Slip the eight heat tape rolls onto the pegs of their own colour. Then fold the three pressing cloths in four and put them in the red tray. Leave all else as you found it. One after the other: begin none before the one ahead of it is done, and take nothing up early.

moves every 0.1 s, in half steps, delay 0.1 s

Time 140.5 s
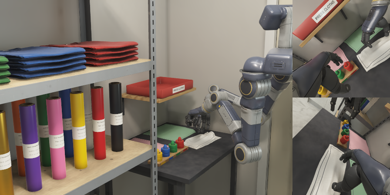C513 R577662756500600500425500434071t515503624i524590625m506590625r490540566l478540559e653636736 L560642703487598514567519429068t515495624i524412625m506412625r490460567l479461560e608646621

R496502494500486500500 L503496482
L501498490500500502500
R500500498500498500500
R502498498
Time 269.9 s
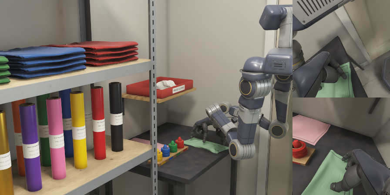C513 R569672747473594477430497571053t516500624i515594625m506543574r490540566l478539560e670646707 L601670720500600500446500416000t509445618i520466619m507454565r490457556l478458551e602645631

Lt507503503i499494503m500501501
Lt507509504i498487505m500501503r500501502l500501502
Lt507512505i497484507m500502505r500501504l500501504
Rt500504500i501496500 L502498498r500501505
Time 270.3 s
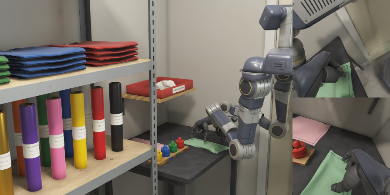C513 R570671747473593477430497571054t515500624i515594625m506543574r490540566l478539560e670646707 L600670720500600500446500416000t508450621i519461621m506456567r490459559l478460554e602645631

R504498502498500502500t500508501i501492501 L496496494500494498500t506516505i497481506m500501503r500501503l501500503
R506496504t500502500i500497500 L485492491498486496500t505530504i497471506m500500502r500500502l500500502
R510494507496500504500t500508500i500491500m500500499r500500499l501500499 L475488487498478494500t507540503i496458504m500500504r500500502l500500502
R515494509496500504500t501518499i501481499m500500497r500500497l501500497 L467486484498474494500t505531500i499466500r500500502
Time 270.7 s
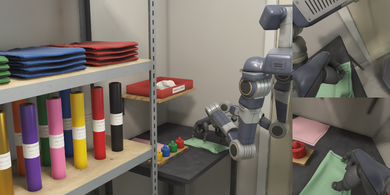C513 R570671748472593476430497571046t515505625i515588626m506543574r490540566l478539560e670646706 L599669719502600499452500412008t512472626i516440627m506457571r490460564l478460558e603645630

R517496509494500504500t500499500i500502500m500500501r500499500l501500500 L465486480498470492500i499476497r500500502
R517496509494500504500m500500501r500500501l500500501 L465484480498470492500l501501501
R515494509496500506500m500500502 L467486484498470492500i500496498
R515494509496500506500 L469490488498470494500
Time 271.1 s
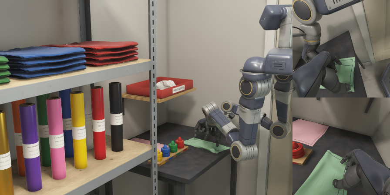C513 R574670750469591472430498571043t515507625i515587626m506543574r490540566l479539559e672646705 L591666716508600498472501404046t515495625i515411626m506457574r490460566l479461560e604646627

R517496509494500504500 L474492494500470496500
R516496507494500504500 L478496499500470496500
R520496505496500504500 L478498503502470496500
R522496505496500504500 L480498503502470498500
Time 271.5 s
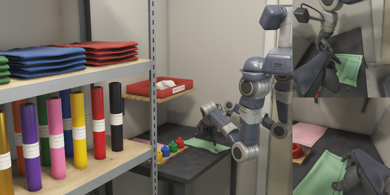C513 R577669752465588469430497572046t515504625i515589625m506543574r490540566l479539559e673646703 L585665715513599500495501400046t515495625i515411625m506457574r490460566l479461560e605646626

R522498501 L480496503502470498500
R520498497498500502500 L480496505502470498500
R520498495 L480496505502470496500
R520500493 L480496507502470496500
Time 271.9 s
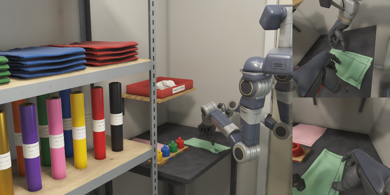C513 R581669752463587467430497572046t515504625i515589625m506543574r490540566l479539559e676646701 L581664717514599505518502402046t515495625i515411625m506457574r490460566l479461560e606646625

R519500491 L480496507502470498500
R519502489 L480498507502470498500
R517502487498500500500 L480500507502470498500
R515504485 L481502509502470498500
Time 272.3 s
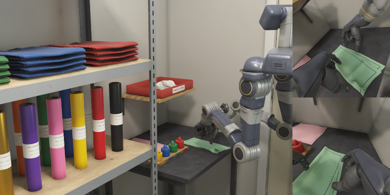C513 R585669750463587467430497572046t515504625i515589625m506543574r490540566l479539559e679646698 L576664719516598509540502408046t515495625i515411625m506457574r490460566l479461560e606646625

R515506487 L481506515502470500500
R515506487 L481510521500470502500
R513506487 L484512525498472502500
R511504489 L486510525500476502500
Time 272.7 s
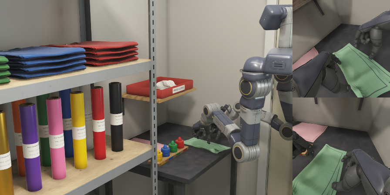C513 R588670748463587467430498572046t515504625i515589625m506543574r490540566l479539559e682645695 L572665723513598513560502420046t515495625i515411625m506457574r490460566l479461560e605646628

R509504491 L489508519500480502500
R508502494 L493506512500486500500
R506500496 L496504506500492500500
hold
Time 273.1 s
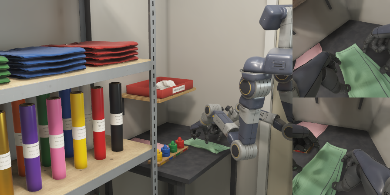C513 R590671746463587467430498572046t515504625i515589625m506543574r490540566l479539559e684645693 L569667727511598514570502428046t515495625i515411625m506457574r490460566l479461560e604645631

hold
R500502498 L500504498
R500506498 L498510496
R502510498 L498516496
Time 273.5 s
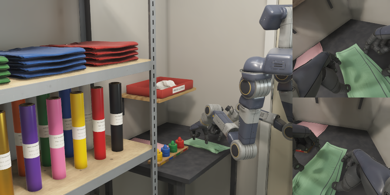C513 R590672746463587467430498572046t515504625i515589625m506543574r490540566l479539559e684645693 L569668727511598514570502429046t515495625i515411625m506457574r490460566l479461560e604645630

R502512498 L500518496498500498500
R500512498 L500520496
R498512498 L498518498
R500510498 L498516498
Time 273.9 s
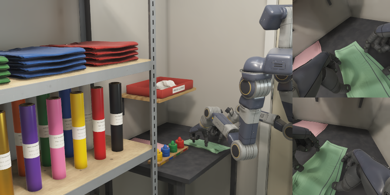C513 R590675746463587467430498572046t515504625i515589625m506543574r490540566l479539559e684645693 L569672727512598513570501429046t515495625i515411625m506457574r490460566l479461560e604645629

R500508500 L498514498
R500506500 L500512498500500500500
R500506500 L500508498
Rt499501500 L500504498
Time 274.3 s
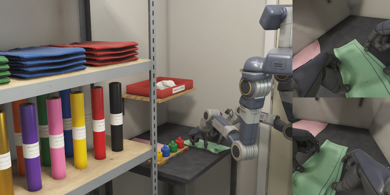C513 R590676746463587466430498572047t516504625i515589625m506543574r490540566l479539559e684645693 L568675727512598513570501429046t515495625i515411625m506457574r490460566l479461560e605646629

hold
Rt498502500 Lt500500499
hold
Rt498504500i500496500 L500500498500500500500t499497499i500505500
Rt498505500i500495500 Lt499494500i500506500
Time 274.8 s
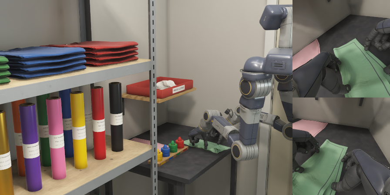C513 R590676746463587466430499572047t517503624i515588625m506543574r490540566l479539559e684645693 L568676726512598513570501429045t515495624i515412625m506457574r490460566l479461560e605646629

Ri500495500 L502500500t500493500i500506500
Ri500495500 Lt500494500i500505500
R500506498t499505500i500495500 Lt500494500i500505500
Ri500495500 Li500505500
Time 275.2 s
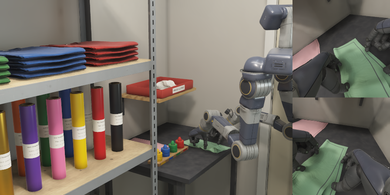C513 R590676746463587466430499572044t516503624i515581625m506543574r490540566l479539559e684645693 L568676726512598513570501429036t515489624i515420625m506457574r490460566l479461560e605646629

R500504496t499501500i500495500 Lt500496500i500505500
Ri500495500 Lt500496500i500505500
Ri500495500 Lt500496500i500505500
Ri500495500 Lt500495500i500504500
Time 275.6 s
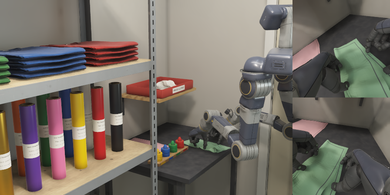C513 R590676746463587466430498572042t516503624i515577626m506543574r490540566l479539559e684645693 L568676727512598513570500429030t515486624i515426625m506457574r490460566l479461560e604646629

Ri500495500 Li500504500
Ri500494500 Lt500495500i500504500
Ri500494499 Lt500495500i500505500
Ri500493499 Li500505500
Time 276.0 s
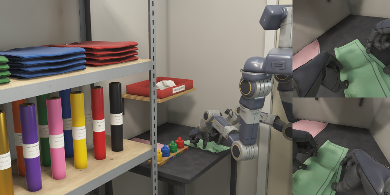C513 R590676746463587466430498572040t516503624i515572626m506543574r490540566l479539559e684645693 L568676726512598513570501429024t515483624i515430625m506457574r490460566l479461560e605646629

R500506496i500494500 Lt500495500i500505500
L500498498i500505500
Ri500496500 Lt500495500i500505500
Ri500494500 Lt500495500i500505500
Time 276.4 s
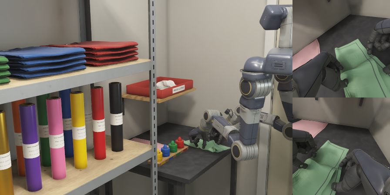C513 R589676746463587467430498572038t516502624i515567626m506543574r490540566l479539559e684645693 L568676726512598513570501429017t515478624i515436626m506457574r490460566l479461560e605646629

Lt500496500i501506500
Ri500493499 Lt500495500i501506500
Ri501492499 L502500500t500495500i501506500
Ri501492499 Lt499495500i500506500
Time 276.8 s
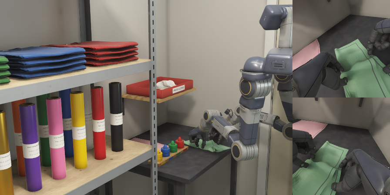C513 R589676746463587467431498572034t516503624i515561626m506543574r490540566l479539559e684645693 L568676726512598513570501429009t516473624i516442626m506457574r490460566l479461560e605646629

Ri501495500 Lt499495500i500507500
Ri500495500 L500500498t500494500i501507499
R500506496i500495500 Lt500494500i501507498
Ri501494499 Lt500493500i501505499
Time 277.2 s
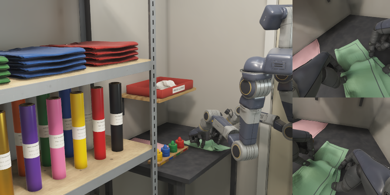C513 R589676746463587466430498572031t516503624i516556626m506543574r490540566l479539559e684645694 L568675726512598513570501429001t515469625i517450625m506457574r490460566l479461560e605646629

Ri501494499 Lt500492499
Ri501495499 Lt500495499i500501500
Ri500496499 Lt501482495i502513495m500500499r500500499l500499499
Lt503470488i505525487m500500497r500500497l500500498
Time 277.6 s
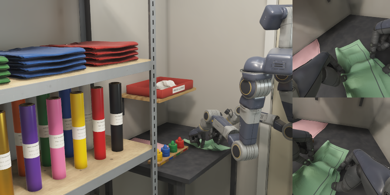C513 R589676746463587466430498572028t516503624i517549625m506543574r490540566l479539559e684645694 L568675726512598513570501429000t516467625i517450625m506457574r490460566l479461559e605646629

Rt499508500 Lt504461481i507534478l500500497
Rt500523499i503486494m500500497r500500498l500500498 Lm500500497r500500497l501500497
Rt501536495i505475486r500500497 Li507533479m500500497r500500497
Rt501542491i506472482m500500497r500500497l501500497 Lm500500497r500500497l501499498
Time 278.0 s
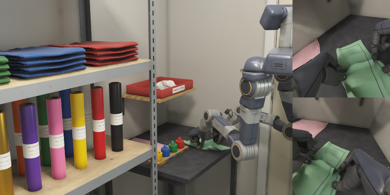C513 R590676746464587466430499572004t518520624i520534618m506543572r490540564l478539558e684645694 L568675726512598513570501429000t516465625i517451625m506457570r490460562l479461556e605646629

Rt501531491m500500497r500500497 Lm500500497r500500497l500500498
Rt501529491i503486490m500500497r500500497l501501498 Lm500500497r500500497l500500498
Rt498500502i497516508m500500504r500500504l500500503 Lm500500497l500500498
Rt498505501 Lm500500497r500499497l500499498
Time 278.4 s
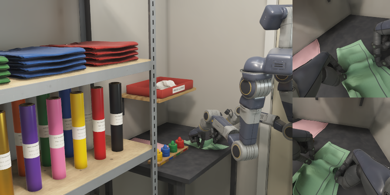C513 R589676746463587466430498572000t517525624i520534618m506543570r490540562l479539556e684645693 L568675726512598513570501429000t516465625i517451625m507457566r490460559l479460553e605646629

Rt498508501
Rt498510500 Lm500499498l500499499
R500506498500500500500t498511499 Lr499499499l500499499
R500506500500500498500t498513499 Lm500499499
